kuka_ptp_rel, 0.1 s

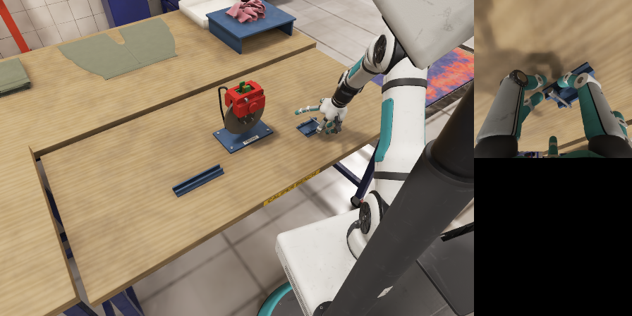R joints 24 42 98 21 30 -57, 636 -209 27, 26 8 -96, 93 25 27, 158, tips 0 -30 147, 25 -9 147, 69 94 130, -69 95 130, -25 -8 147. Torso joints 625. Base. Camera -167 412 892, 64 -20 -74, -32 -95 -2

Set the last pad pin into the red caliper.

SET_thumb({thumb_x 0.0, thumb_y 2.9, thumb_z 0.0})
SET_index({index_x -3.6, index_y 1.1, index_z -0.1})
SET_little({little_x 3.5, little_y 1.1, little_z -0.2})
